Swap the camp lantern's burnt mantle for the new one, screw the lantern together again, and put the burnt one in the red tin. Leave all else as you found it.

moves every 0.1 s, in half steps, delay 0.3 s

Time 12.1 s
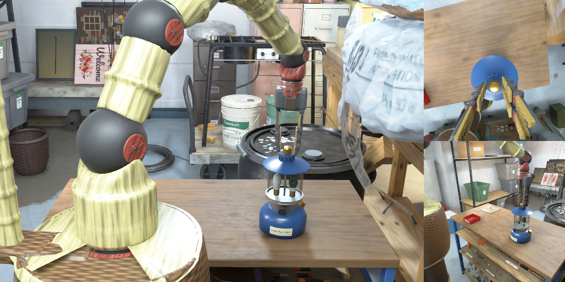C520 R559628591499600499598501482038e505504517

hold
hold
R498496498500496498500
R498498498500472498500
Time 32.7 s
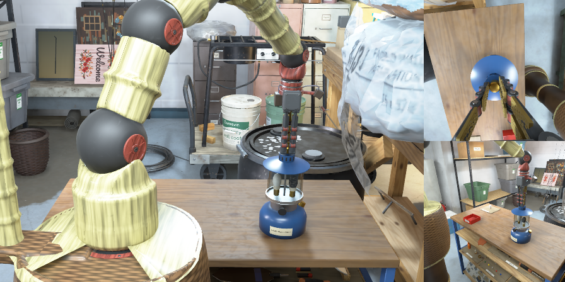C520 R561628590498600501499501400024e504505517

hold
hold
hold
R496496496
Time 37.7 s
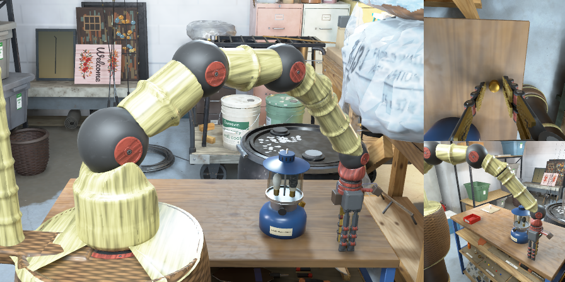C520 R604694563499600500507500400041e539553515

R483390509
R477390512
R473388516
R469388518
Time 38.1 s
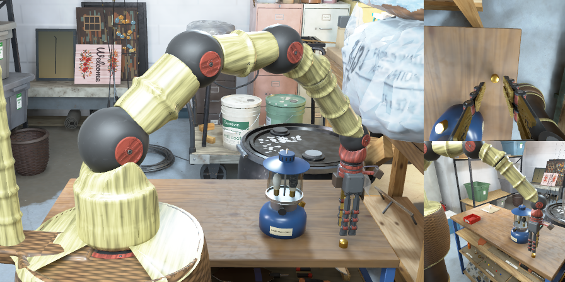C520 R603681563499600501506501400043e537542514

R465388521
R460392523
R454396527
R448402532
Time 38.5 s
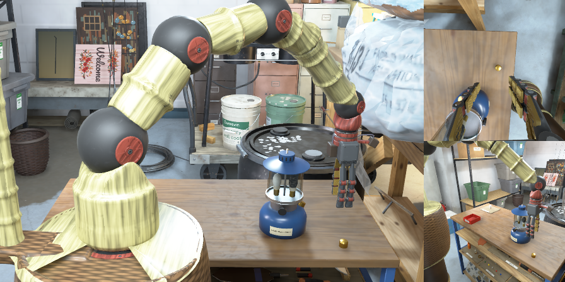C520 R597655567499600501506501400070e529526512

R438408535
R431414537
R421422542
R417430546
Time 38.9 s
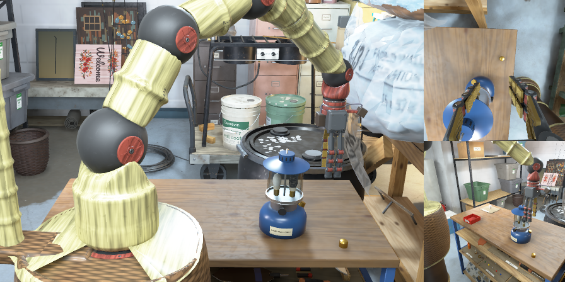C520 R588635573499600501506501400070e520513511

R417452550
R421474550
R439502539
R460514523
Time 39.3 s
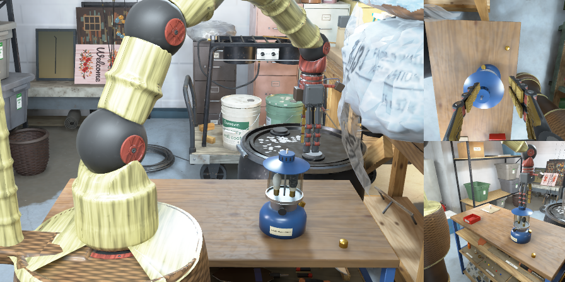C520 R574622581499600500506500400070e509503511

R480514507
hold
hold
hold
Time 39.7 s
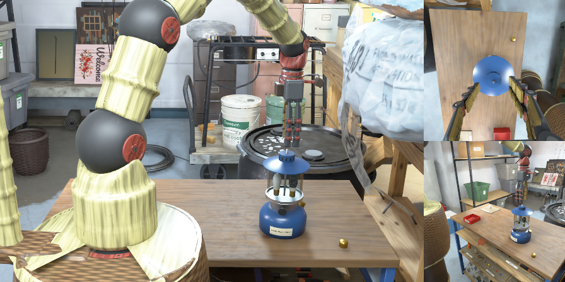C520 R562621589499600500507500400070e503502515

R496512496
R496528496
R496544494
R498546496
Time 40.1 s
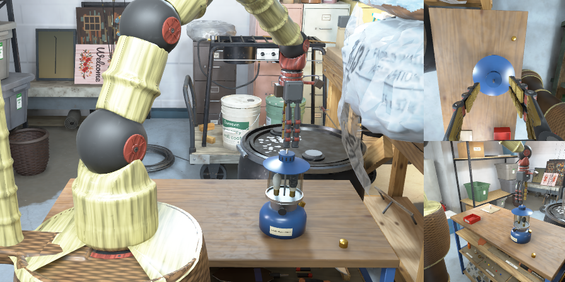C520 R561621590499600500507500400070e503502515

R498540496
R500526500
R498510498
hold
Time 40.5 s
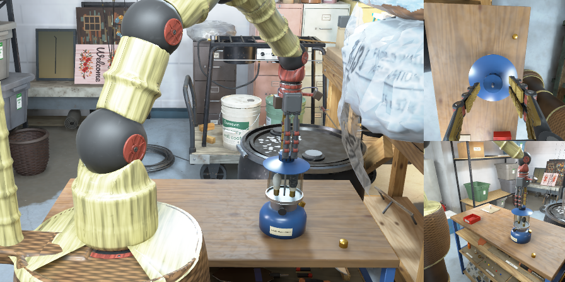C520 R561631589498600500507500400070e504505517

hold
R498496498500500500468
hold
hold
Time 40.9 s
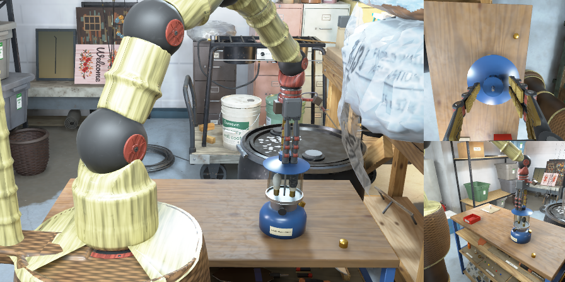C520 R561634589499600500507500400070e505507518

hold
hold
hold
hold
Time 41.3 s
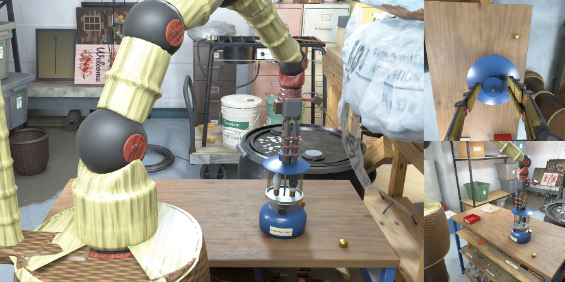C520 R561634589498600500507500400065e505507518

hold
hold
hold
hold
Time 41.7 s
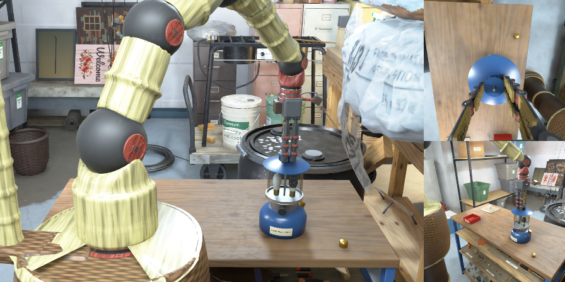C520 R561634590499600500507500400046e505507518

hold
R498476494
R498454494
R498430496
R496418498
R488414505
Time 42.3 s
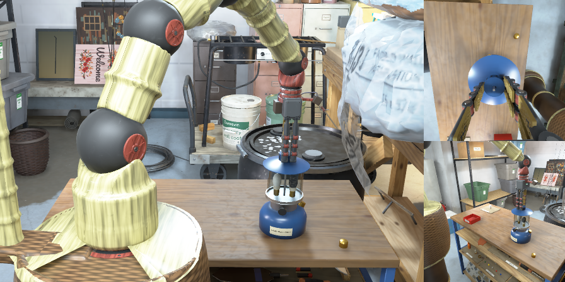C520 R561634590498600500507500400046e505507518

R473422514
R444448530
R419478542
R409512549
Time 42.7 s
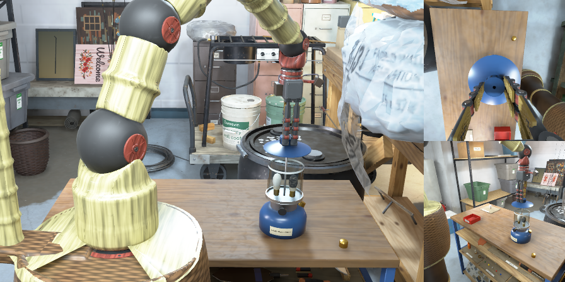C520 R560618590498600500506500400046e502500514

R413536548
R423558544
R432570537
R442578532
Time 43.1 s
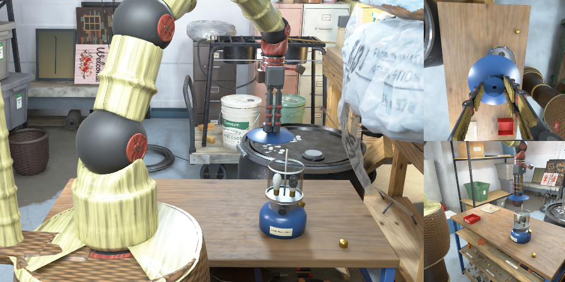C520 R546613598499600500506500400046e494498517

R448582528
R453590521
R457596517
R465600515
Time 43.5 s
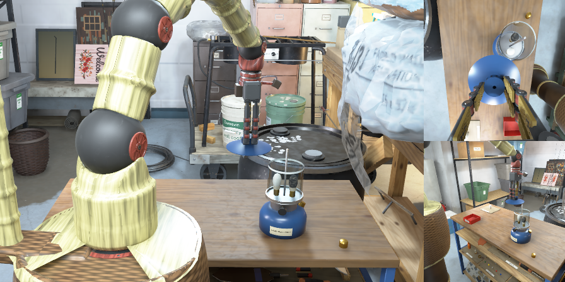C520 R533626606499600499507499400046e490504525

R471600514
R477600510
R480598505
R486596503
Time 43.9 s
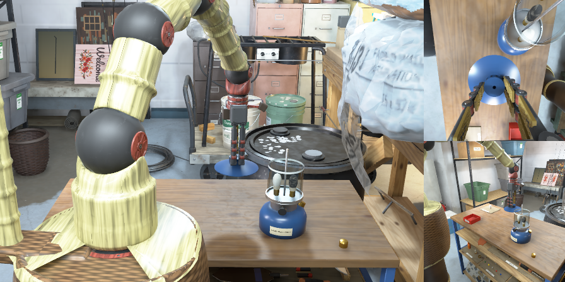C520 R524646611498600499507499400046e489515534

R490592503
R494572500
R498548496
R500520496
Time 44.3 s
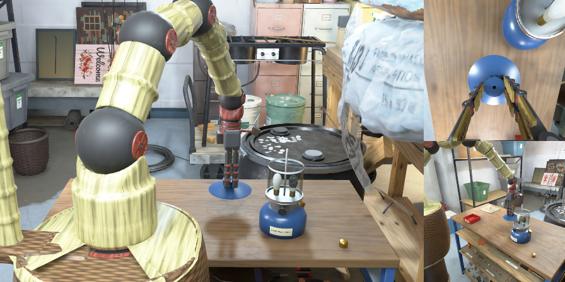C520 R519670614498600499507499400046e490528541

hold
Re505504510
hold
hold
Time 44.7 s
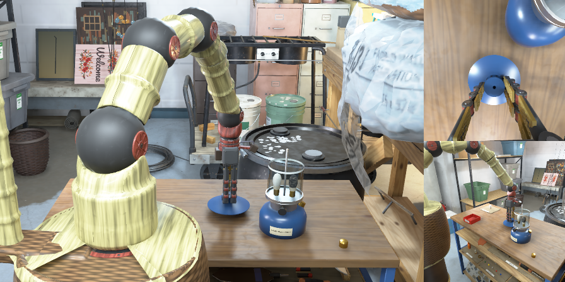C520 R519682614498600500507500400046e490537545

R498508498
R498518498
R496520498
R498514500
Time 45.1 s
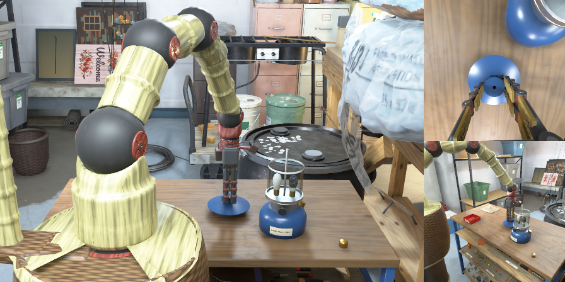C520 R519682614498600500507500400046e491536545

R498508498
R498504496502500500517
hold
hold
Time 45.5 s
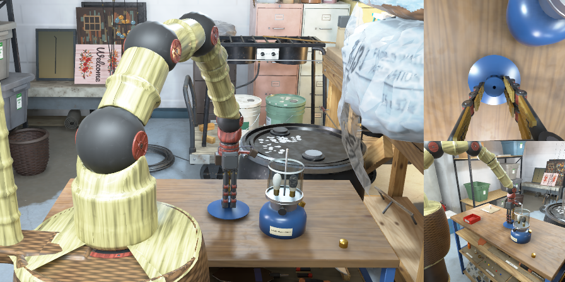C520 R518686614498600500507500400046e491540546

R500498498
hold
hold
hold
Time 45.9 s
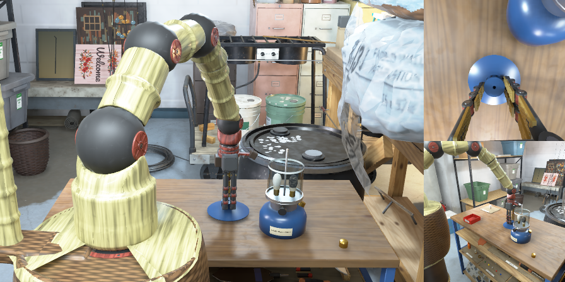C520 R518687614498600501507501400046e491540546

hold
R498492498
R496476496
R496454496500500500540
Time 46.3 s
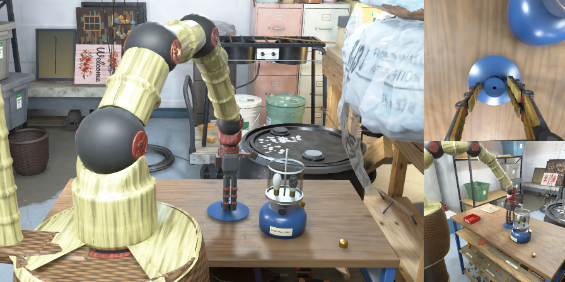C520 R519687614498600501507501400063e491540546

R502426496500500500540
R507406491500500500540
R519392487500500500540
R529388480498500500540
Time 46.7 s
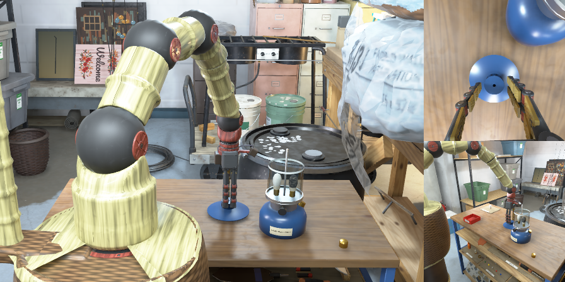C520 R518683614498600501507501400063e491537545

R536388477498500500540
R542394477498500500540
R550400470498500500540
R555408462498500500540
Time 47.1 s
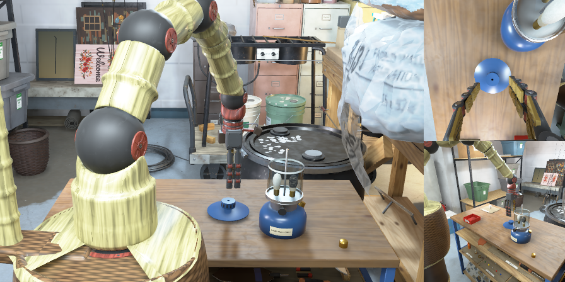C520 R522663612499600501506501400074e490522538

R563412459498500500533
R567416457
R573422457
R579434452
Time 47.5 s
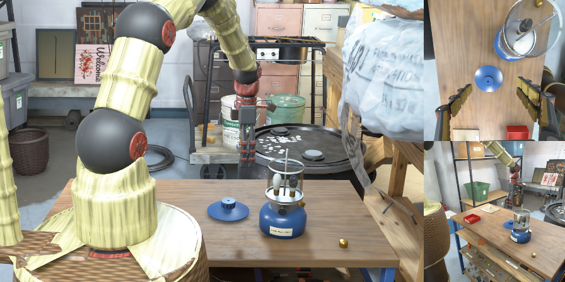C520 R532642606499600501506501400108e493510529

R583454450500500500500
R579476450
R558502464
R533516480
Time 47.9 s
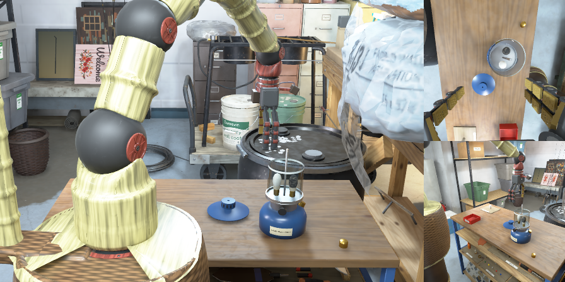C520 R548627597498600501507501400132e498503520

R511516491
hold
hold
hold
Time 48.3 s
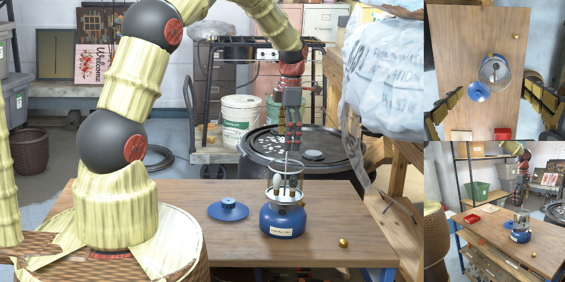C520 R560626590498600501507501400132e504504517

hold
hold
R498516500
R498538502
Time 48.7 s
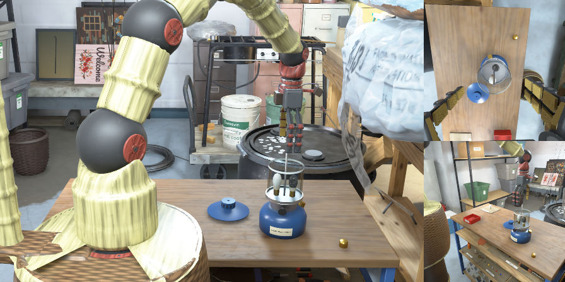C520 R561627590498600500507501400132e504504517

R498562500
R502572500
R500578498
R496574498
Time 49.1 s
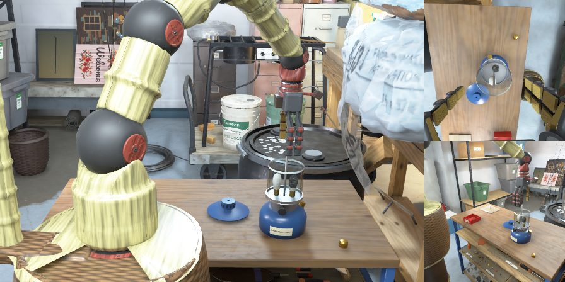C520 R561631590498600500507500400132e505506518

R494558498
R496536498
R498514498
hold
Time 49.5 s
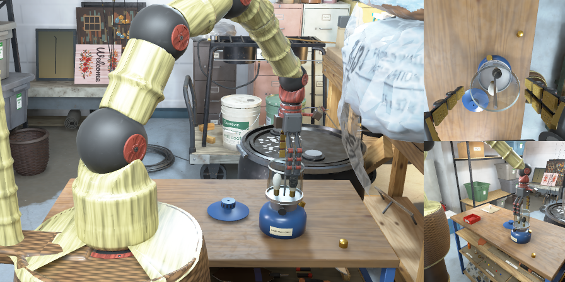C520 R562648590498600500507500400132e509515523

hold
R498496498500500500471
R498496498
hold
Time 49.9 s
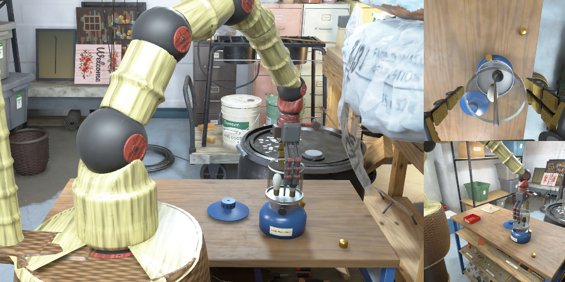C520 R561653590498600500507500400132e510518524

hold
hold
hold
hold
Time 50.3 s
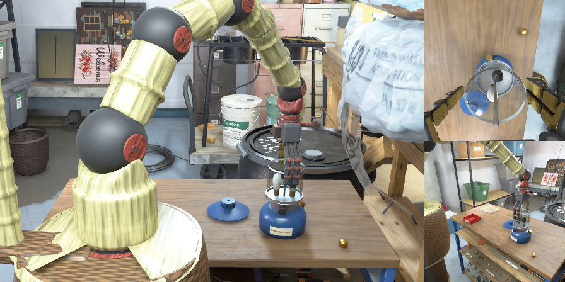C520 R562653590498600500507500400131e510518524

hold
hold
hold
hold
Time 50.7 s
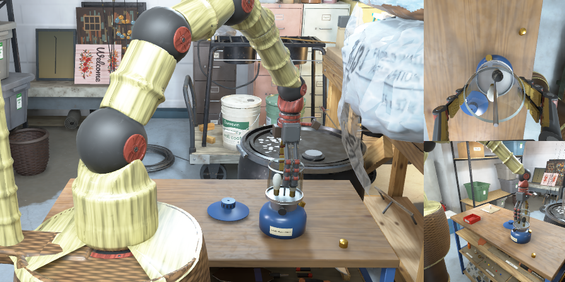C520 R561653590498600500507500400108e510518524

hold
R498474498
R496450498
R496418500
R494400496
R498392494
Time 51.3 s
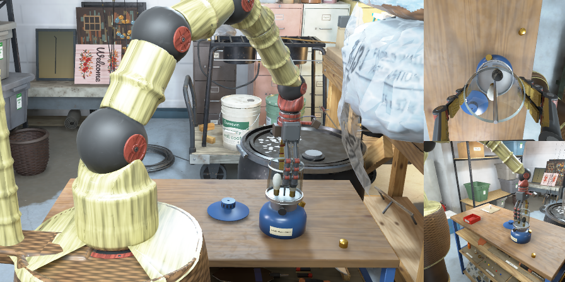C520 R562651590498600500507500400108e510517524

R497392492
R500392494
R498392494
R479402489500504500500
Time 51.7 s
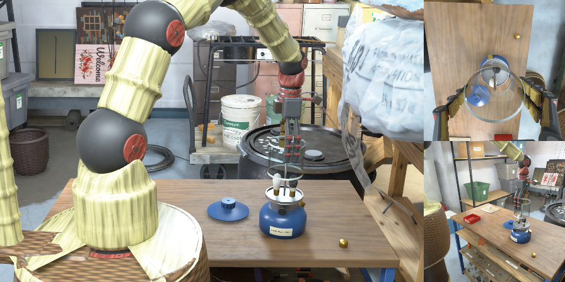C520 R561631590499600501507501400108e505507519

R455420483500508500500
R422462474498508500500
R402504469498508500500
R397540467498510500500
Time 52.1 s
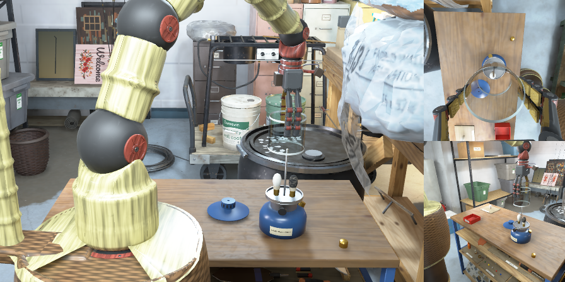C520 R559611589499600501505501400108e500497512

R410556472500510502500
R422570472500510502500
R432576471500510502500
R436582473500510502500
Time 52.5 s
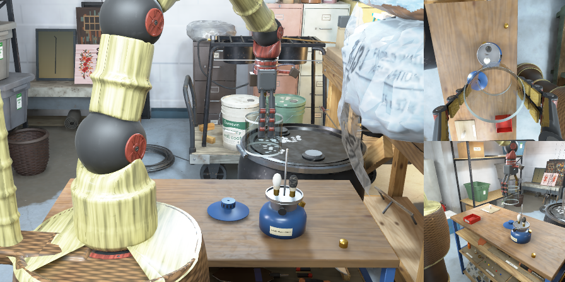C520 R540614583500600500498500400108e490490507

R438588474500510500500
R444598480500510500500
R449602486500510500500
R459604489500508500500
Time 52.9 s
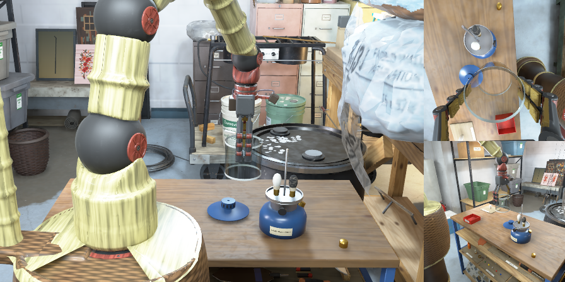C520 R526631577498600501490500400108e486491508

R467606488502508500500
R477608492502510500500
R483604493502510500500
R492582495
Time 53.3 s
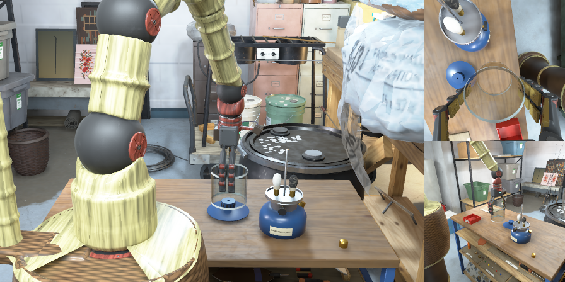C520 R517651575499600500484500401108e486500516

R498552496502504500500
R502520498
R500504496
hold
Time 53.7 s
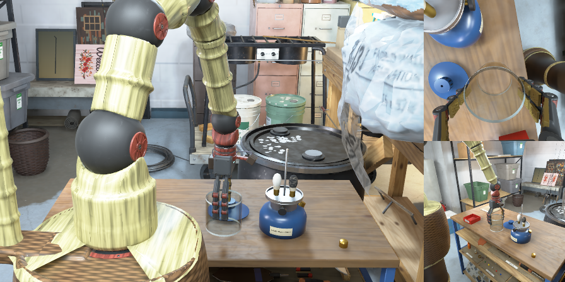C520 R514674574499600501478500402108e489513525

hold
R500510500
R500522500
R500526498
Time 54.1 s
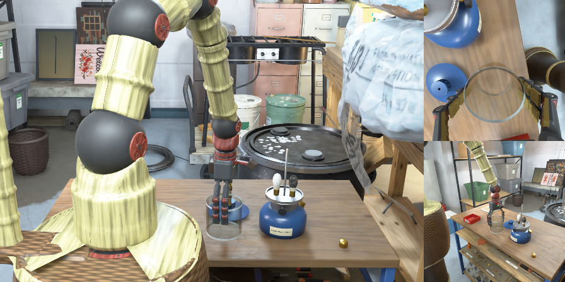C520 R514676573499600501477501403108e490515527

R500518500
R498510498
R498504496500500500524
hold
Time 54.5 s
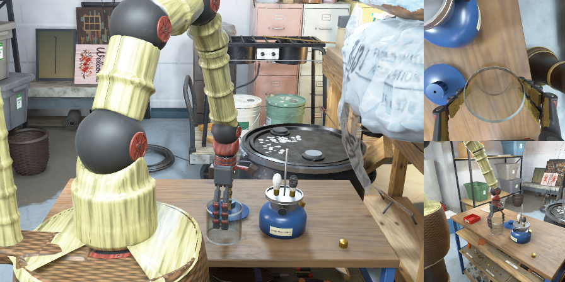C520 R514681574499600501477500403108e491518528

hold
hold
hold
hold
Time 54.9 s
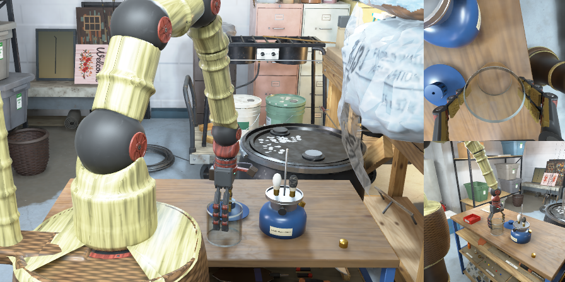C520 R514682574499600501477500403108e492520529

hold
hold
R498492498
R500476498
